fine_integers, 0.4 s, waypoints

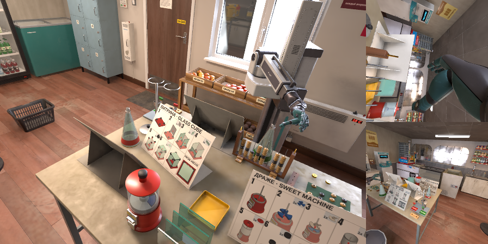R -7 684 284, 75 61 -25, -50 77 40, 93, tips 15 -10 122, 21 103 119, 4 105 123, -13 106 120, -28 102 98. Base. Camera 451 1617 845, 8 -83 -55, -99 -15 7
-736,68438,28375,-2457,18808,7734,9310,1454,-1010,12185,2132,10346,11904,421,10513,12284,-1278,10570,11960,-2820,10156,9838,0,0,0

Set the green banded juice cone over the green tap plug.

-4705,62852,21138,-2214,17131,5349,9310,1460,-935,12186,2129,10382,11897,424,10460,12282,-1273,10518,11966,-2815,10181,9848,6,-6,-3
